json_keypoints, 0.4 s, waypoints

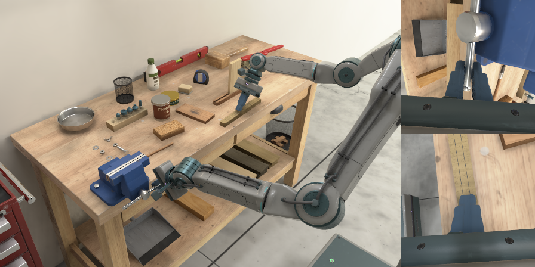R 712 51 914, 2 54 -84, 100 -4 0, 0. L 596 615 923, 71 -1 -71, 71 0 71, 9. Camera -115 1162 1766, 56 -59 -58, -73 -69 0
{"right": {"points": [709.1, -13.9, 1014.9, 701.6, 51.6, 914.2, 721.6, 50.9, 914.2]}, "left": {"points": [511.2, 615.5, 1007.6, 606.6, 614.7, 933.3, 585.8, 614.7, 912.4]}}

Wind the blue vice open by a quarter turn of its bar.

{"right": {"points": [709.2, -13.3, 1012.6, 701.5, 52.0, 911.8, 721.5, 51.3, 911.7]}, "left": {"points": [511.4, 607.1, 1000.7, 603.6, 614.9, 923.6, 589.5, 616.2, 909.5]}}
